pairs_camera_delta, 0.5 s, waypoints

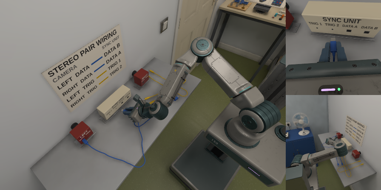R -89 89 886, -72 8 69, 43 -72 53, 15. Base. Camera 821, -4 -61 -80

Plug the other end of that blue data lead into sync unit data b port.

position x=+39 y=-56 z=+45 rotation rx=+0.4 ry=+7.0 rz=+8.5 grip=-15 | base forward=+0 left=+0 turn_left=+0.0
